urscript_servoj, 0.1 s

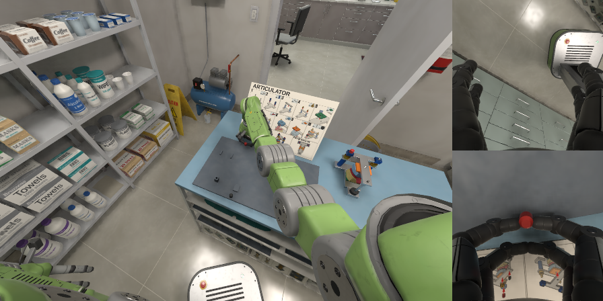R joints 2 50 14 29 142 107 98, 701 -238 20, 7 -6 -100, 70 72 0, 10, tips 18 -14 130, 18 12 131, -18 6 129, -18 -6 130. L joints 66 -50 88 80 105 164 130, 203 462 86, 0 0 -100, 0 -100 0, 126, tips 18 74 147, 18 -74 147, -18 -74 147, -18 74 147. Torso joints 757. Base. Head -10 50. Camera 110 -13 699, 63 -11 -77, -17 -98 0
servoj([0.0413, 0.8693, 0.2499, 0.4981, 2.4843, 1.8760, 1.7028]) # right
rq_move(235) # right
set_thumb([0.018, -0.014, 0.130]) # right
set_index([0.018, 0.012, 0.131]) # right
set_middle([-0.018, 0.006, 0.129]) # right
set_ring([-0.018, -0.006, 0.130]) # right
servoj([1.1450, -0.8703, 1.5443, 1.3879, 1.8380, 2.8701, 2.2636]) # left
rq_move(0) # left
set_thumb([0.018, 0.074, 0.147]) # left
set_index([0.018, -0.074, 0.147]) # left
set_middle([-0.018, -0.074, 0.147]) # left
set_ring([-0.018, 0.074, 0.147]) # left
set_torso([0.757])
set_base([0.000, 0.000, 0.0000])
set_head([-0.1738, 0.8774])

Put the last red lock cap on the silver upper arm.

servoj([0.0405, 0.8499, 0.3129, 0.5097, 2.4442, 1.9561, 1.6599]) # right
rq_move(255) # right
set_thumb([0.018, -0.008, 0.127]) # right
set_index([0.018, 0.001, 0.125]) # right
set_middle([-0.018, -0.001, 0.125]) # right
set_ring([-0.018, 0.001, 0.125]) # right
set_base([0.000, 0.000, -0.0001])
